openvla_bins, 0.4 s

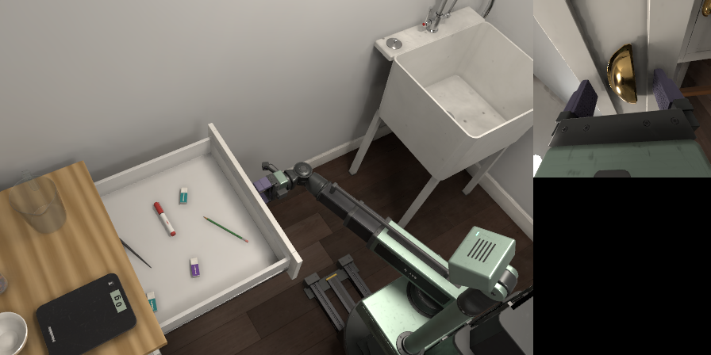R -31 57 1595, -85 38 -36, -11 55 83, 88. Base. Camera 1409, 8 -54 -84

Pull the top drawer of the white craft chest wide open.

134 125 130 128 128 129 255 128 128 128
